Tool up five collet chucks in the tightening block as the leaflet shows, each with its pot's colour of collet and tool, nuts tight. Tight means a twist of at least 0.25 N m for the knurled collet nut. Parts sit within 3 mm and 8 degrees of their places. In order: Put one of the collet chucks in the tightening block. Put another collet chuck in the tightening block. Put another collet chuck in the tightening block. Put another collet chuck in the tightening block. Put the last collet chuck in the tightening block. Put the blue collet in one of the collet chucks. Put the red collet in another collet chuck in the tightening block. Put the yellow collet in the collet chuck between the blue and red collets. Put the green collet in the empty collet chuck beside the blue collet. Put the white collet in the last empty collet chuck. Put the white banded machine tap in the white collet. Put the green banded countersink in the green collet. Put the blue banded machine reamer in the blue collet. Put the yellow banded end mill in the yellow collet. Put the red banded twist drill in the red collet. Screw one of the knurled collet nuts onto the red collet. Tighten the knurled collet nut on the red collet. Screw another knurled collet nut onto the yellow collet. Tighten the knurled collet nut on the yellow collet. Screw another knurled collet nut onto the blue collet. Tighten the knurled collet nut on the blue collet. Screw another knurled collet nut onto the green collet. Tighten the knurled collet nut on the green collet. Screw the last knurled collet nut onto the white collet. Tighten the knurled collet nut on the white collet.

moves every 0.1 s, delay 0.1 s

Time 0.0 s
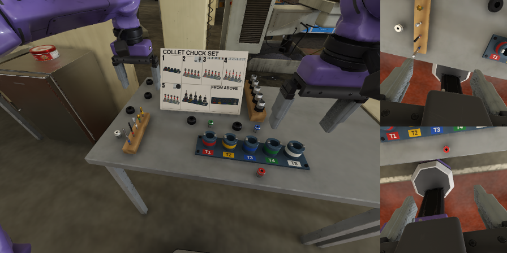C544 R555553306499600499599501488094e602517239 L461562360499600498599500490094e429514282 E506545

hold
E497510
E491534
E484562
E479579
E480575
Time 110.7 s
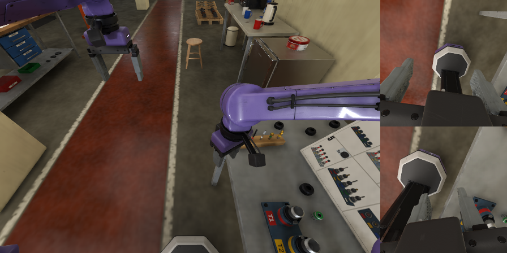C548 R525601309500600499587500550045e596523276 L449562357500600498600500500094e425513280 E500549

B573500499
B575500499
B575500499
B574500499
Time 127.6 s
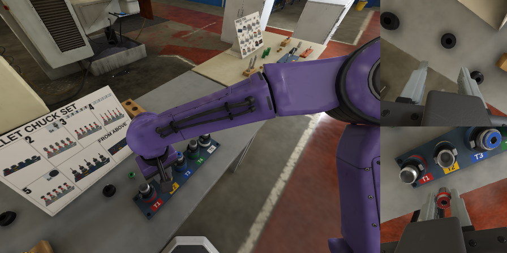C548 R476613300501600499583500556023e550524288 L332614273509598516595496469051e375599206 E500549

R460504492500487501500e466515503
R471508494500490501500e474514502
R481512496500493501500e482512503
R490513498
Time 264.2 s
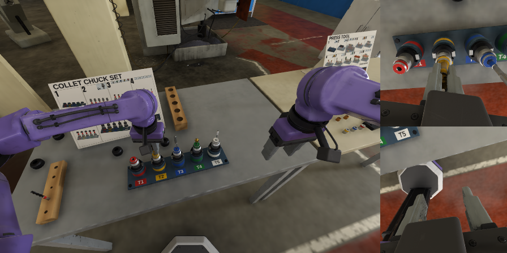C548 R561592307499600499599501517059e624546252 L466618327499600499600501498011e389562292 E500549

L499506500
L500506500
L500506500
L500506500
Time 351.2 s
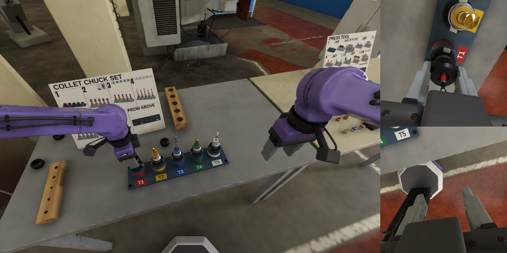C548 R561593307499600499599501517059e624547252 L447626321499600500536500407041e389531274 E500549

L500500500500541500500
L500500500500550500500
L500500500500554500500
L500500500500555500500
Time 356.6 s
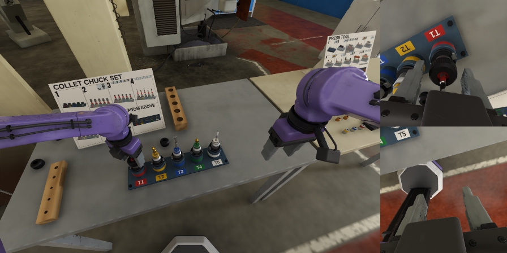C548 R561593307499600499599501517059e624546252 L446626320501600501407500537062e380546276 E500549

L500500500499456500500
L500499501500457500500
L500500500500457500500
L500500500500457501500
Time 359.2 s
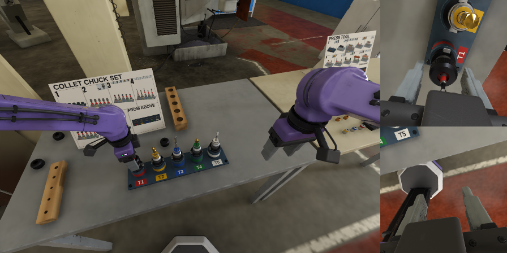C548 R561593307499600499599501517059e624546252 L447626321499600500535500406062e401519272 E500549

L500500499500500500496
L500500500
L500500500500500500496
hold
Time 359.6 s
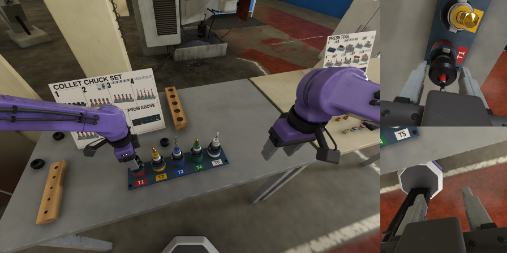C548 R561593307499600499599501517059e624547252 L447626321499600500535500406054e401519272 E500549

L500500500500500500496
hold
L500499500500500500496
hold
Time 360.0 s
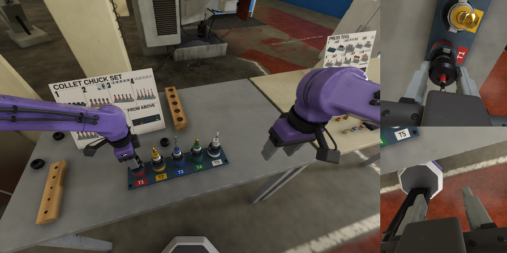C548 R561593307499600499599501517059e624547252 L447626321499600500535500406046e401519272 E500549

L500500500500500500496
L500500500
L500500500500500500496
hold
hold
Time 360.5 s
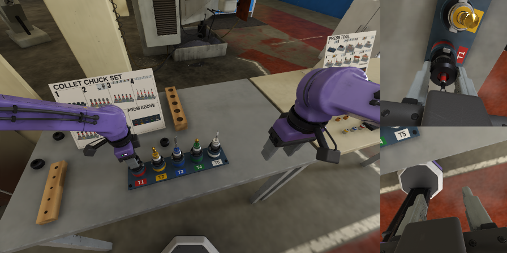C548 R561593307499600499599501517059e624546252 L447626321499600500535500406041e401519272 E500549

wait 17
L500500500500509500500
L500500500500525500500
L500500500500540500500
L500500500500550500500
L500500500500554500500
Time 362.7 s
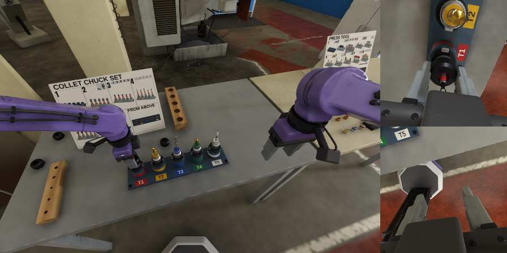C548 R561593307499600499599501517059e624546252 L447626321499600500517500401041e398521273 E500549

L500500500500556499500
L500500500500556499500
L500500500500556499500
L500500500500555500500
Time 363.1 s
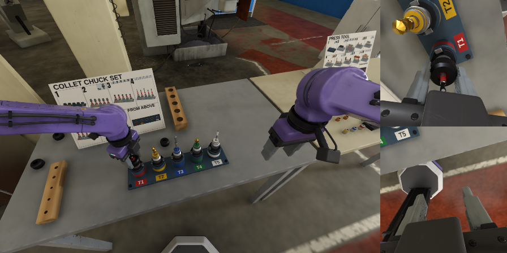C548 R561593307499600499599501517059e624547252 L447626321499600500460500409041e392527274 E500549

L500500500500555500500
L500500500500555500500
L500500500500556500500
L500500500500556500500
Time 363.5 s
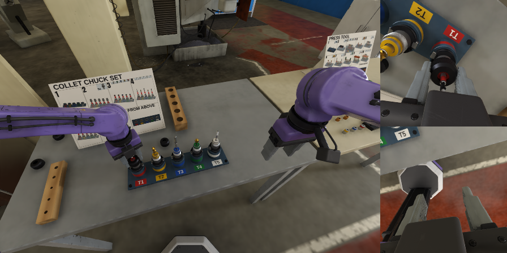C548 R561593307499600499599501517059e624547252 L446626320499600500420500441041e388533275 E500549

L500500500500556499500
L500500500500556499500
L500500500500556499500
L500500500500556500500
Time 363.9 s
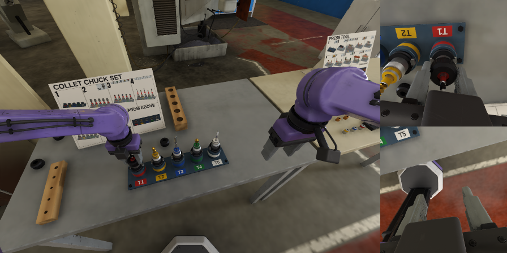C548 R561593307499600499599501517059e624547252 L446626320500600501400500504041e384538276 E500549

L500500500500556500500
L500500500500550500500
L500500500500540499500
L500500500500486500496
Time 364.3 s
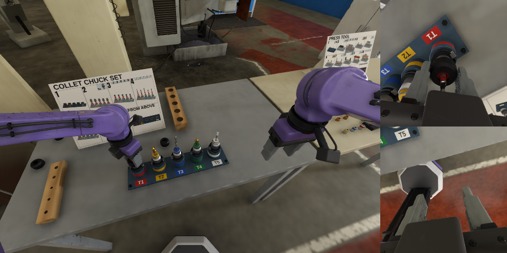C548 R561593307499600499599501517059e624547252 L446626321500600500418500558043e382542276 E500549

hold
hold
hold
hold
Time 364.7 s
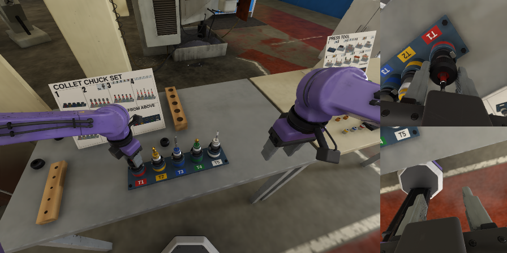C548 R561593307499600499599501517059e624546252 L446626321500600500414500550043e382541276 E500549

L500500500500502500519
hold
L500500500
hold
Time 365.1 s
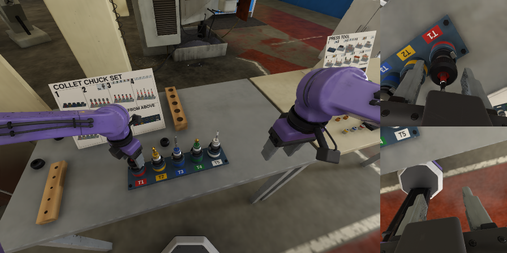C548 R561593307499600499599501517059e624547252 L446626321500600500413500548062e383541276 E500549

hold
hold
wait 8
L500500500500493500500
L500500500500481500500
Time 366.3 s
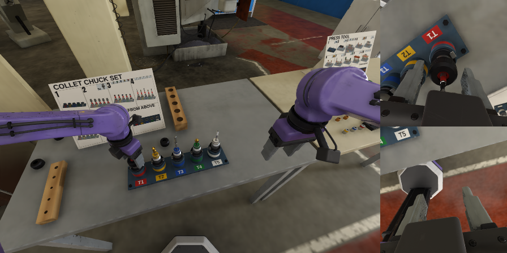C548 R561593307499600499599501517059e624547252 L446626321500600500413500550062e383541276 E500549

L500500500500469500500
L500500499500461500500
L500499499500458500500
L500499499500457500500
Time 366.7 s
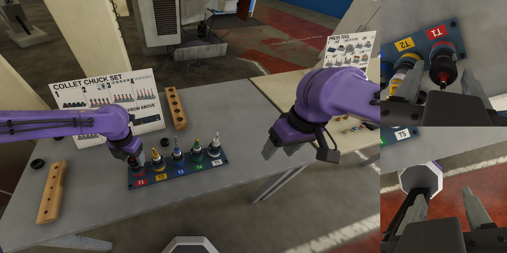C548 R561593307499600499599501517059e624546252 L446626320500600500402500521062e384539276 E500549

L500499500500457500500
L500500500500457500500
L500500500500457500500
L500500500500464500500
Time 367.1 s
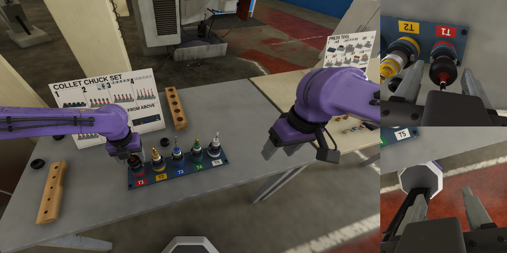C548 R561593307499600499599501517059e624546252 L446626320500600500402500480062e387534275 E500549

L500500500500476500500
hold
hold
hold
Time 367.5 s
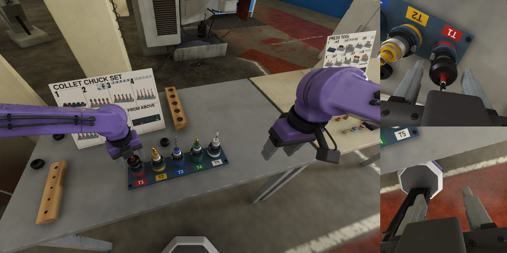C548 R561593307499600499599501517059e624546252 L446626320500600501413500450062e390530274 E500549

hold
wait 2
L500500499500500500496
hold
hold
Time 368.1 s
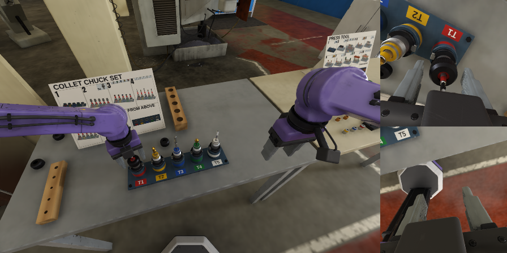C548 R561593307499600499599501517059e624546252 L446626320500600501413500450058e390530274 E500549

L500500500500500500496
hold
L500500500500500500496
hold
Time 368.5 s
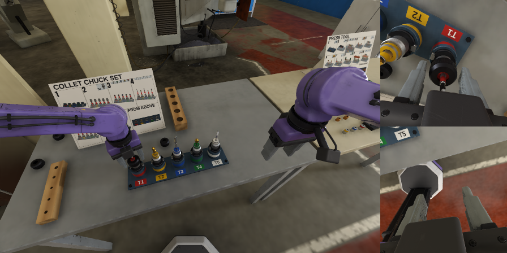C548 R561593307499600499599501517059e624547252 L446626320500600501414500450054e390530274 E500549

L500500500500500500496
hold
L500500500500500500496
hold
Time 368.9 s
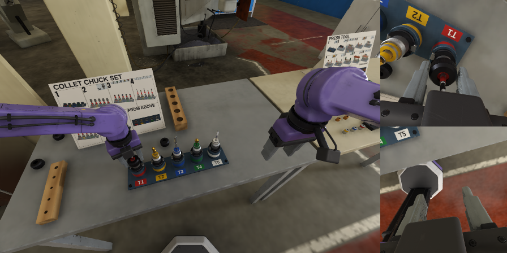C548 R561593307499600499599501517059e624547252 L446626320500600501414500450042e390530274 E500549

L500500500500500500496
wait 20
L500500500500503500500
L500500500500507500500
L500500500500511500500
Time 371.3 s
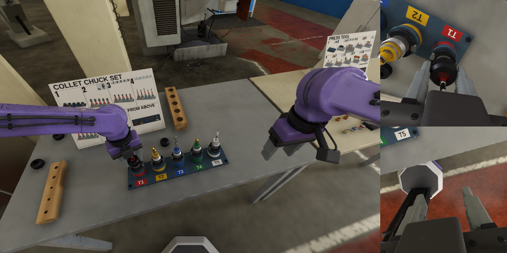C548 R561593307499600499599501517059e624547252 L446626320500600501413500450042e390530274 E500549

L500500500500513500500
L500500500500514500496
L500500500500515500500
L500500500500515500500
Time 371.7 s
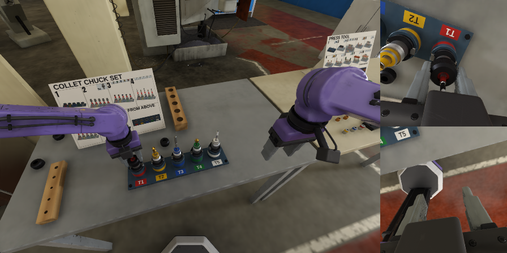C548 R561593307499600499599501517059e624546252 L446626320500600501408500461041e389531274 E500549

L500499500500516500500
L500500500500500500500
L500500500500495500500
L500500500500493500506
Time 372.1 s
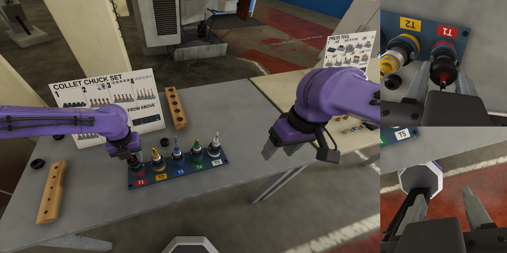C548 R561593307499600499599501517059e624547252 L446626320500600501404500473042e388532275 E500549

hold
L500500500500499500506
L500500500500499500520
hold
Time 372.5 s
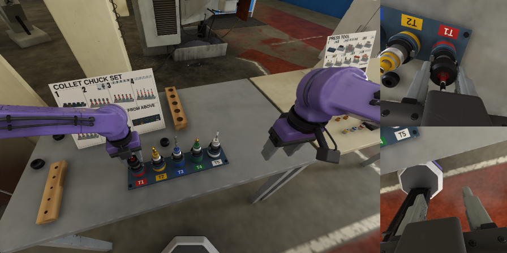C548 R561593307499600499599501517059e624547252 L446626320500600501405500468041e389532275 E500549

L500500500500500500500
hold
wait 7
L500495500
L500489500
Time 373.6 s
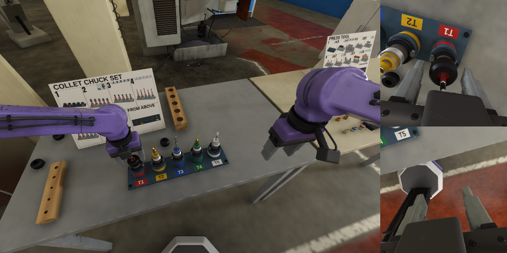C548 R561593307499600499599501517059e624547252 L446626320500600501405500467061e389532275 E500549

L500479500
L501471499
L501461499
L502454501
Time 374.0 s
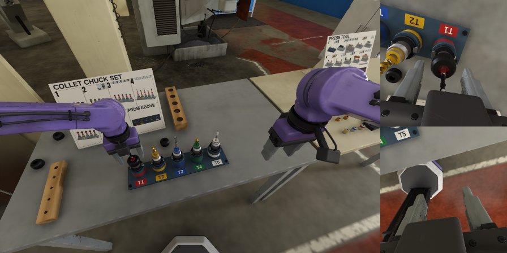C548 R561593307499600499599501517059e624547252 L446620320500600501405501467061e388530272 E500549

L505451509501503500500
L508454518501508501505e509490499
L513469529501513500500
L518486539500518500500
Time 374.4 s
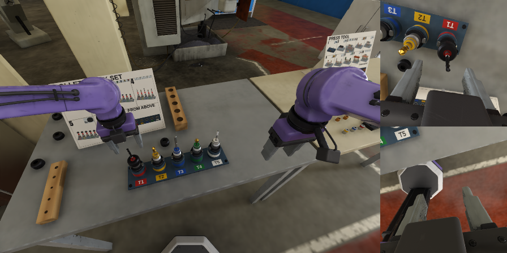C548 R561593307499600499599501517059e624547252 L447607322500600502405501470067e389526268 E500549

L521500547500520500500
L524508551500522500500
L525514552500522500500
L526521550500522500500
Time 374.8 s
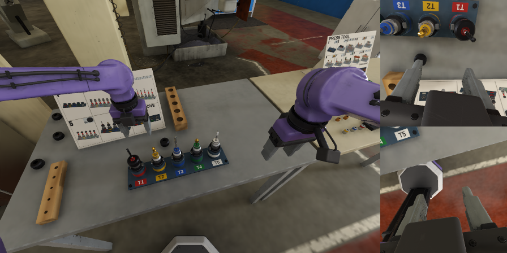C548 R561593307499600499599501517059e624546252 L453604335500600501401500489066e396527278 E500549

L526532546501521500500
L526542541501519500500
L524551534501516499500
L521555528501513499500
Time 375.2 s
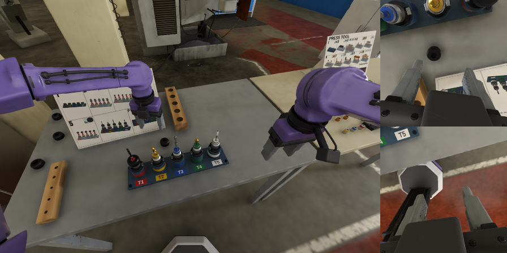C548 R561593307499600500599501517059e624546252 L461611350500600501401500512066e407533291 E500549

L516556521501510499500
L511554515501507500500e513532521
L506549509501505500500
L502543504
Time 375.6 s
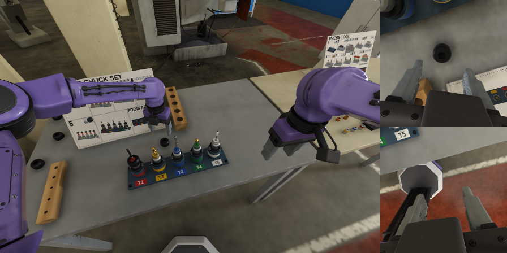C548 R561593307499600500599501517059e624547252 L467630357501600500403501525066e414544300 E500549

L501536501
L500530500
L500523500
L500517500501500500500
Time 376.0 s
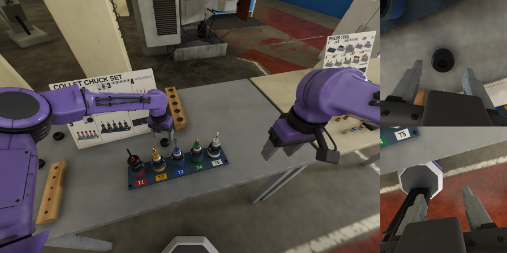C548 R561593307499600499599501517059e624547252 L468641358501600501404501526066e416550304 E500549

hold
hold
hold
hold
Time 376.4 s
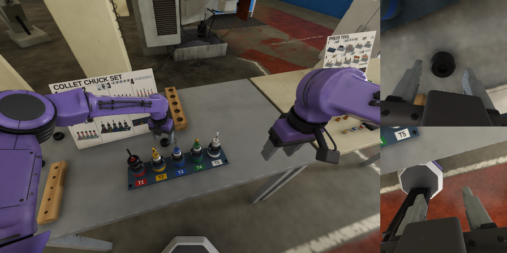C548 R561593307499600499599501517059e624547252 L468645358501600501404500526066e416552304 E500549

L500503500500500500497
L500507500500500500494
L500511499
L501512499
L501511499
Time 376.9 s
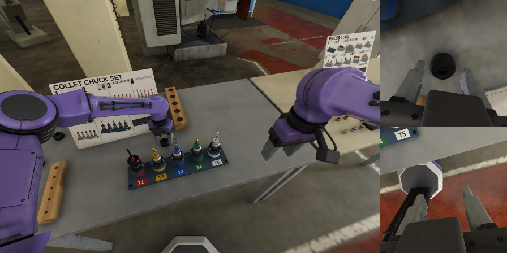C548 R561593307499600499599501517059e624547252 L468646358501600501404500526060e417553305 E500549

L501510499
hold
L500504499500500499503
L500501500
